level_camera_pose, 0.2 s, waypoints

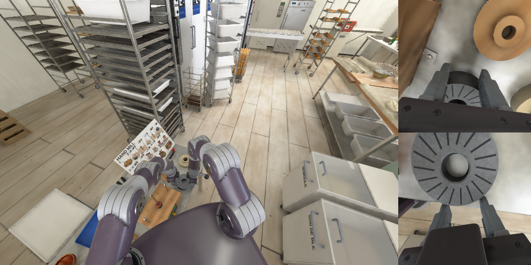R -44 938 394, -7 100 0, 5 0 100, 50. L -174 940 401, 7 100 0, 5 0 100, 50. Base. Camera 972, 0 73 68, 100 0 0
R489735348493600500505500600050 L457735350507600500505500600050 B500500500

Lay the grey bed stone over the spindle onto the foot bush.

R487735348493600500505500600050 L458735350
